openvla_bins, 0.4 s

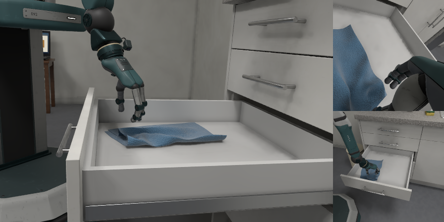R -95 1 742, -8 92 39, 69 33 -65, 52, tips 15 14 124, 21 80 126, 4 80 126. Camera 738, 5 -97 -23

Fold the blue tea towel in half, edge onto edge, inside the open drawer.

147 140 121 130 173 102 138 128 128 128 128 128 128 128 128 128
